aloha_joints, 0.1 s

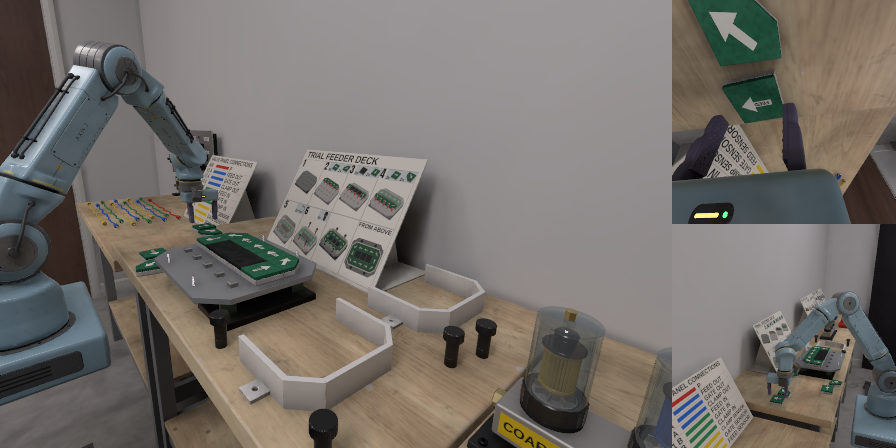R joints -15 29 18 107 -27 54 -67, 482 228 46, -1 -1 -100, -100 -5 1, 63. Torso joints 429. Base. Camera 115 -850 315, 64 72 -26, 75 -66 2
[-0.261, 0.511, 0.319, 1.864, -0.466, 0.947, -1.177, 0.88, 0.429, 0.000, 0.000, 0.000]

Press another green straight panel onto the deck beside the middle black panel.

[-0.259, 0.532, 0.316, 1.876, -0.461, 0.906, -1.162, 0.88, 0.429, 0.000, 0.000, 0.000]
